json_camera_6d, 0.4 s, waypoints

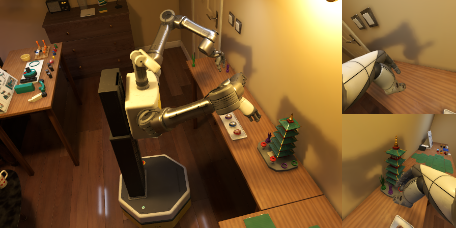R 456 11 1443, 51 45 73, 45 59 -67, 22, tips 15 31 134, 25 70 135, 6 69 135, -11 43 72. L 338 -306 1755, 28 79 54, -54 60 -59, 18, tips 15 -27 134, 17 -75 135, 7 -47 80, -11 -43 71. Base. Camera 1995, -8 -73 -68
{"right": {"position": [0.456, 0.011, 1.443], "rotation": [0.737, -0.669, -0.096, 0.446, 0.588, -0.675], "gripper": 0.022, "thumb": [0.015, 0.031, 0.134], "index": [0.025, 0.070, 0.135], "middle": [0.006, 0.069, 0.135], "ring": [-0.011, 0.043, 0.072]}, "left": {"position": [0.338, -0.306, 1.755], "rotation": [0.791, 0.125, -0.598, -0.541, 0.599, -0.591], "gripper": 0.018, "thumb": [0.015, -0.027, 0.134], "index": [0.017, -0.075, 0.135], "middle": [0.007, -0.047, 0.080], "ring": [-0.011, -0.043, 0.071]}, "base": [0.000, 0.000, 0.000]}

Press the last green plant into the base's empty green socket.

{"right": {"position": [0.455, 0.010, 1.443], "rotation": [0.737, -0.669, -0.098, 0.445, 0.589, -0.675], "gripper": 0.022, "thumb": [0.016, 0.031, 0.134], "index": [0.025, 0.070, 0.135], "middle": [0.006, 0.069, 0.135], "ring": [-0.011, 0.043, 0.072]}, "left": {"position": [0.337, -0.307, 1.755], "rotation": [0.789, 0.121, -0.602, -0.541, 0.603, -0.587], "gripper": 0.018, "thumb": [0.015, -0.026, 0.134], "index": [0.016, -0.075, 0.135], "middle": [0.006, -0.047, 0.081], "ring": [-0.011, -0.043, 0.071]}, "base": [-0.017, 0.065, 0.186]}
